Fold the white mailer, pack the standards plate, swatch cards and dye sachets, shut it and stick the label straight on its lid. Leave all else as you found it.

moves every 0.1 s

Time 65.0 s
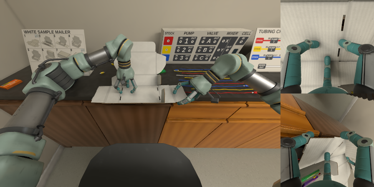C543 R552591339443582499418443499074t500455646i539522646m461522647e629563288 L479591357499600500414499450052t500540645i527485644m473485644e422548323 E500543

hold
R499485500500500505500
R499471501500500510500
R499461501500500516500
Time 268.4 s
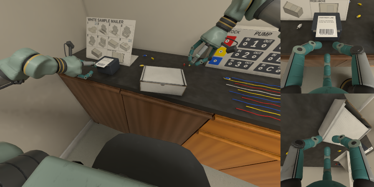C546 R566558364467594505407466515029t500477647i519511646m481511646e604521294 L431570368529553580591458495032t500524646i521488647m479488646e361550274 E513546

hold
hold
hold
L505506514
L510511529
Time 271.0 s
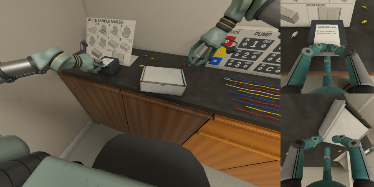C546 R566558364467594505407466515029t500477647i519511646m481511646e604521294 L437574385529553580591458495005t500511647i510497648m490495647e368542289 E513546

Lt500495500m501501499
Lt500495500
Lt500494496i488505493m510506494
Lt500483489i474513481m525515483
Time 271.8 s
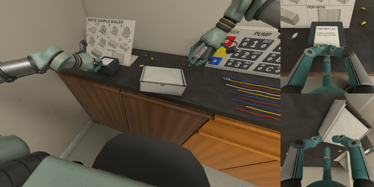C546 R566558364467594505407466515029t500477647i519511646m481511646e604521294 L437573386529552580590458495000t500507646i506499647m494496646e368542289 E513546

L500482502i463519463
L502471505
L503464507500500501500m533520467
L503460507
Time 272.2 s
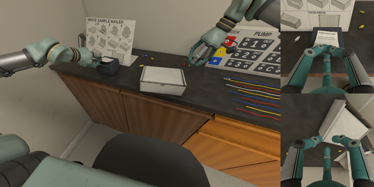C546 R566558364467594505407466515029t500477647i519511646m481511646e604521294 L437566387529553580591458495000t500506645i505499647m495496645e370538290 E513546

L502456506t500477484i468516471m528518475
L501453500t500481487i472514476m524516479e508477503
L501453495
L500466494t500480487
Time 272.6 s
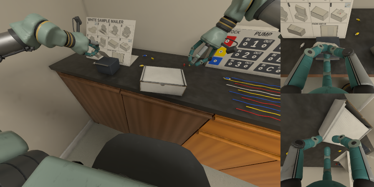C546 R566558364467594505407466515029t500477647i519511646m481511646e604521294 L438550389529553580591458495000t500507646i506499647m495496645e372531291 E513546

L500482495
L500495498
hold
hold
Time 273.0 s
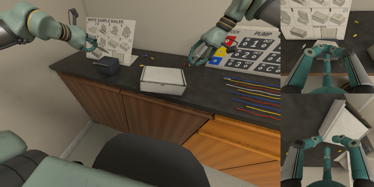C546 R566558364467594505407466515029t500477647i519511646m481511646e604521294 L437546388529553579591458495000t500507646i506499647m495496645e372529291 E513546

L522500493500499500500
L543501487500497499500
L562503481500496499500
L565503481500495498500
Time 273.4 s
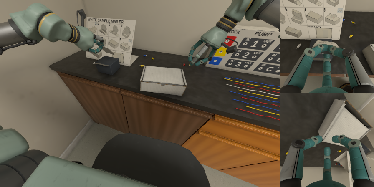C546 R566558364467594505407466515029t500477647i519511646m481511646e604521294 L449547385527553580590457498000t500507646i506499647m495496645e377525296 E513546

L565503481500496498500e538472531
L563503482499496498500e543470531
L562502482499496498500e549470531
L562502481499496498500e554472531
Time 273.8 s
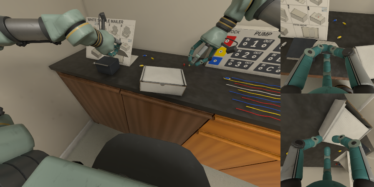C546 R566558364467594505407466515029t500477647i519511646m481511646e604521294 L471548379524553581589455503000t500507646i506499647m495496645e390515306 E513546

L563502480500496498500
L563502478500495499500
L564502477500495499500
L564502477500496499500
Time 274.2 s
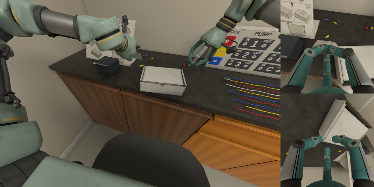C546 R566558364467594505407466515029t500477647i519511646m481511646e604521294 L493550372520553582588454508000t500507646i506499647m495496645e412506315 E513546

L563501478500496498500
L562501478499496498500e573484509
L561500479499495498500
L561501480500495498500
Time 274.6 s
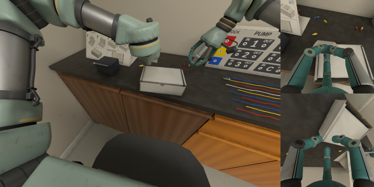C546 R566558364467594505407466515029t500477647i519511646m481511646e603521294 L515550365517554583587452514000t500507646i506499647m495496645e437499319 E513546

L562502482500496498500
L559502483500496498500
L541501488
hold
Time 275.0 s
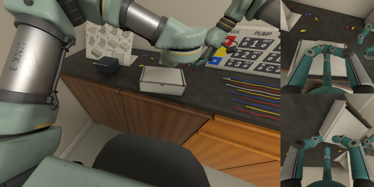C546 R566558364467594505407466515029t500477647i519511646m481511646e603521294 L534551361514554583585451518000t500507646i506499647m495496645e461498318 E513546

hold
hold
hold
hold
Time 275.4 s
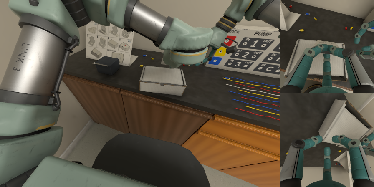C546 R566558364467594505407466515029t500477647i519511646m481511646e603521294 L537551360513553584585450518000t500507646i506499647m495496645e462498318 E513546

hold
L498499500
hold
hold
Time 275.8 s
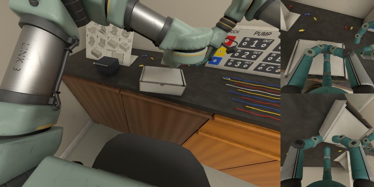C546 R566558364466594505407466515029t500477647i519511646m481511646e603521294 L537552360513553584585450518000t500507646i506499647m495496645e461498318 E513546

hold
hold
hold
L498506495500498500500
L497513492500497500500
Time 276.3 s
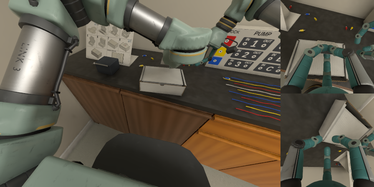C546 R566558364467594505407466515029t500477647i519511646m481511646e603521294 L536552360513553584585450518000t500507646i506499647m495496645e461498318 E513546

L496520490
L496521491
L496520491
L497518490
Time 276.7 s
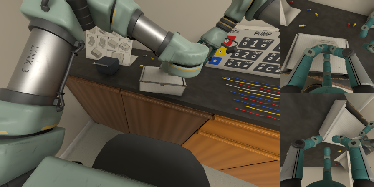C546 R566558364467594505407466515029t500477647i519511646m481511646e603521294 L536559357511553584584450520000t500507646i506499647m495496645e464500319 E513546

L497518489
L498518489
L498513492
hold
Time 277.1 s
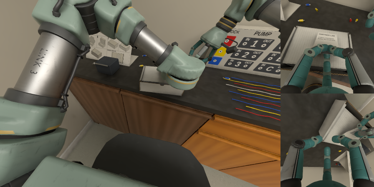C546 R566558364467594505407466515029t500477647i519511646m481511646e603521294 L535566354511553584584450520000t500507646i506499647m495496645e467503320 E513546

hold
L498499499
hold
R495500499500500499500t500501500i499499500m501500500
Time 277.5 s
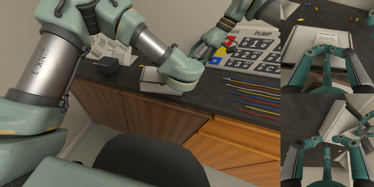C546 R566558364467594505407466515029t500477647i519511646m481511646e603521294 L535566353511553584584450520000t500507646i506499647m495496645e467503320 E513546

R479505504499500494500i500500501
R461510509498500487500i499500500
R448514513497500482500t500501500
R445514513497500481500i498499499
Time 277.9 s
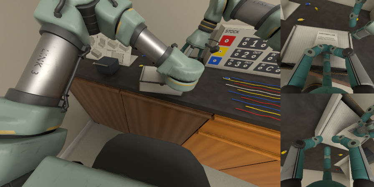C546 R554562367481598503403481515027t500479646i518511647m481511646e593519299 L535567354511553584584450520000t500507646i506499647m495496645e467503320 E513546

R447516512497501482500t500504499i494496498m505497498
R452517511497501484500t500501500i500499500m500499500
R462520509498501488500 L501499500
R474521505499500493500m498501501 L501500501
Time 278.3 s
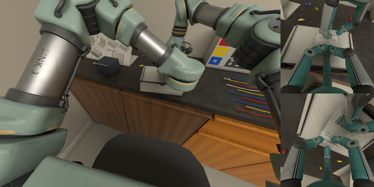C546 R539569371499600499401499517024t500480646i517509646m482510646e571519307 L535566354511553584584450520000t500507646i506499647m495496645e468503320 E513546

R486520501 L500500501
R494516499
R498510498
R499505497
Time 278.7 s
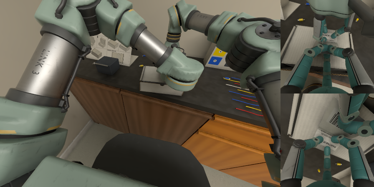C546 R536573372501600500401501517024t500480646i517510646m483510646e568521308 L535567354511553584584450520000t500507646i506499647m495496645e468503320 E513546

Lt500479485i470515474m526516477
Lt500482489i475513481m522514483
Rt500499501i501501501 L500497499t500494497i491505495m508505495
Rm499501502 Lt500501500i501500500m499500500
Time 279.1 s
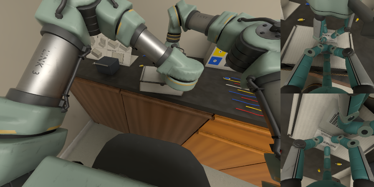C546 R536573372501600500401501517024t500480646i517510646m482510646e569522309 L535567354511553584584450520000t500508646i506499647m495495646e468503321 E513546

L499496496t500502500i502499500m498499500
Ri501502501 L498495491t500499499i499500499m500501499
L496495481t500500499i500500499m500500499
L494493471t500503499i502499499m500500498
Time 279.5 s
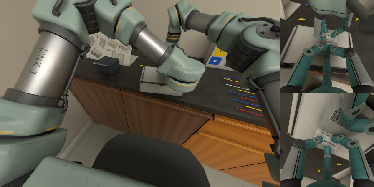C546 R536573371501600500401501517023t500480646i518511647m485510646e569521308 L534566351511553584584450520005t500509646i508498647m488493648e468502320 E513546

L485489466498501501500t500513500i512492499m492495497
Rm496501501 L475483467497503504500t500504501i504496500m500500497
L462475476494505506500t500509501i509493500m494498496
Rm495501502 L453471487493507508500t500504501i505496500
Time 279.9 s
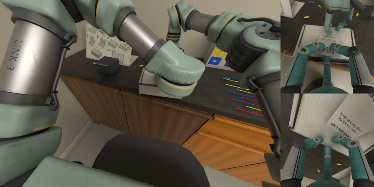C546 R536573372500600500401500516023t500481646i518511647m484510646e569522309 L525560341512557581587455519022t500519646i516492647m483490645e462496317 E513546

Rt500497501i501500500 L448471499492506507500t500508500i507495500m491496499
R500505500m495501502 L447474505492504506500t500504500i504497500m493497500
Rm494501502 L447476508492501504500t500504500i503498500m494497500
L447477508492500502500t500503500i502498500m495497501
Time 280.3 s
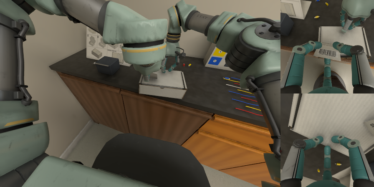C546 R536573372501600500401501517024t500480646i518511647m484510646e569522309 L507551342512566575591463518036t500525647i521488647m474486645e437492314 E513546

Rm493502502 L446476508493500501500i502499500
Ri500500501m493502503 L449477507494500501500
Rm492502503 L465483505496500501500m500500501
Lm502501501
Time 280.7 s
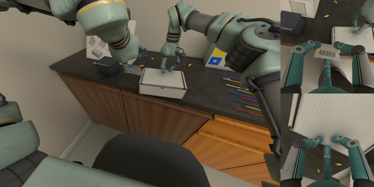C546 R536573372501600500401501517024t500479647i518510647m483509646e569522309 L491545345512571570591465520040t500527646i523487647m472484646e415495309 E513546

L498498500m503501501
Ri500501500 Lm503501500
Rm492504503 Lm503501500
hold
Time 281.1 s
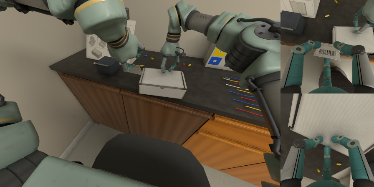C546 R536573372501600500401501517024t500479647i518510647m483510646e569522309 L491545345511571570591465521038t500527646i523487647m475486647e414495308 E513546

Lm502501500
L502499500m502501500
hold
Rm491504503 Lm501501500
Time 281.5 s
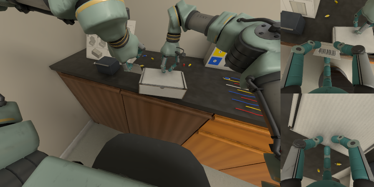C546 R536573372501600500401501517024t500479647i518510647m483510646e569522309 L491545345511571570591465521037t500527647i523487647m477487647e414495309 E513546

hold
hold
hold
Lm499500500
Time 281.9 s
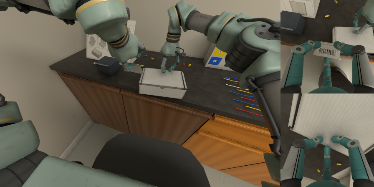C546 R536573372501600500401501517024t500479647i518510647m483510646e569522309 L491545345511571570591465521036t500527646i523487647m478487647e414495309 E513546

R504501499m491504504
R512489497499500502500
R523478495499500504500t500501500i498499499m498501501 L507499501499499500500t500499500i498501500m502501500
R537472489498500510500t500511496i488493494m513492494 L526500505498497500500t500492497i490506496m510505496
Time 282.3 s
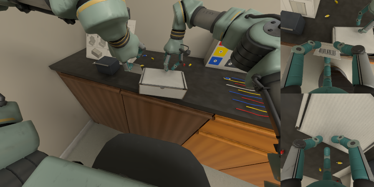C546 R541569371498600499401498517027t500479647i517510646m478512648e571520307 L492545345511571569591465522035t500526646i522487647m478487646e415495308 E513546

R546475483497500514500t500518492i480488489m526486486 L546500509497495500500t500485494i481511491m519511491
R553481480497500518500t500501500i501501501m503499499 L560501512497494500500t500478489i473516482m527516482
R555485481496501519500t500503499i497498499m505497498 L564501514497493500500t500483491i479512485m521512485
R553487481496501520500t500494503i506504504m494504504 L563501515497493499500i486507490m514508490
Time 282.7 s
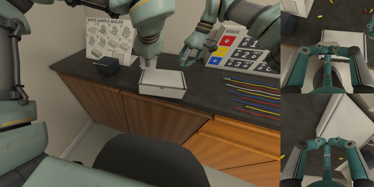C546 R557563365477597495404478518005t500488644i509505643m492505643e588519301 L511546350505574567589466530000t500510639i505499637m493498638e434492313 E513546

R545488483496500518500t500505498i492496496m508496496 L562501515497494499500t500490495i486506491m515507490
R528491487t500495503i506503504m495503504 L562502516497494499500t500488493i484507488m518509487
Rt500501500i499499500m502499500 L557503514498495499500t500489493
Rt500496503i506504504m494503504 L537502509t500485492i481508488m520510487
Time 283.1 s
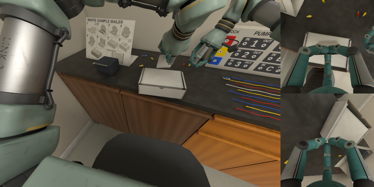C546 R567560362464593492408466518008t500486645i510505645m491505645e598520297 L530547355501577564587467537000t500509640i505500638m494498638e458494315 E513546

Rm496502502 L515500504500499499500t500490496i487505494m514506493
R497499498500500500500t500498501 Lt500496499i494501499m508502498
R497499498 Lt500502501i501497502m501499501
Lt500505502i505495504m497496503
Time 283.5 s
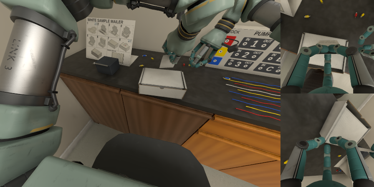C546 R567560361464593492408466518014t500485646i513508647m487507647e598520297 L535547356501577564586467538001t500511643i506499641m493497641e463495315 E513546

Lt500506502i506494504m495496503
Lt500505502i506495503m494496503
L498499499t500504503i507495504m492495505
R498500498 Lm493496504
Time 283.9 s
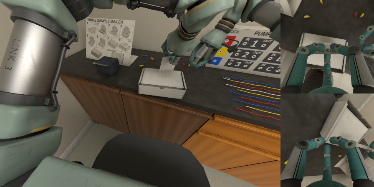C546 R567560361464593492408466518014t500485646i513508647m487507647e598521297 L535547356501577564586467538017t500518646i514492645m485492646e463495315 E513546

Lm494497503
hold
Lm498499501
Lm500499500
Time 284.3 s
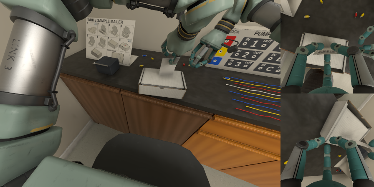C546 R567560361464593492408466518014t500485646i513508647m487507647e598521297 L535547356501577564586467538023t500518647i516491647m481489648e463495315 E513546

Lm501500500
Lt500497500i498501500
Lt500494500i495503500m502502499
hold
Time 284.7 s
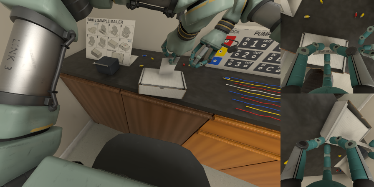C546 R567560361464593492408466518014t500485646i513508647m487507647e598521297 L535547356501577564586467538019t500515647i514492647m482490648e463495315 E513546

Lt500495500i495503500m502501499
Lt500495498i494503497m508504497
R498499499 Lt500487492i483510488m520511489
Lt500478485i474515477m530517478
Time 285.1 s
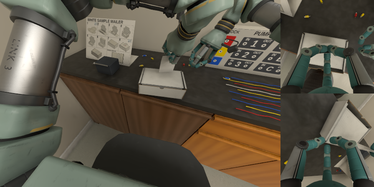C546 R567560362464593492408466518014t500485646i513508647m487507647e598521297 L535547356501577564586467538000t500507644i505497643m492495643e463495315 E513546

Lt500479484i475515476m527516477
Lt500484490i481511485m520512485
Lm519511486
hold
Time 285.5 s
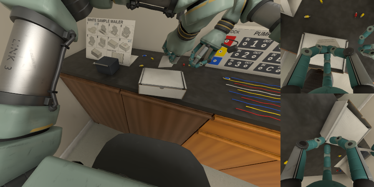C546 R567560362464593492408466518014t500485646i513508647m487507647e598521297 L535547356501577564586467538000t500506643i505497642m493496643e463495315 E513546

hold
hold
hold
L498498498
